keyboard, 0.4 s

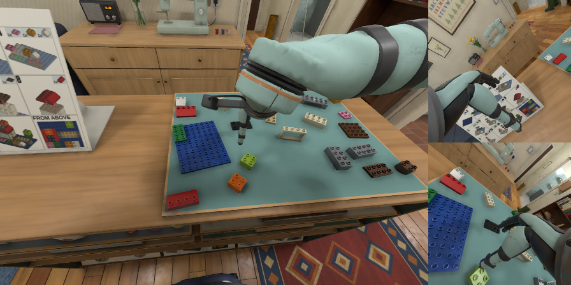R 84 263 270, -1 100 0, 23 0 97, 74, tips 13 -4 105, 18 83 105, 3 82 105. L -323 15 210, 0 100 0, 14 0 -99, 81, tips 13 10 103, 18 -89 104, 3 -90 105. Base. Head -9 32. Camera 348, 4 77 64, 100 -5 0

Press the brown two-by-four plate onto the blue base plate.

R> d79 r2 s16 e14 x1
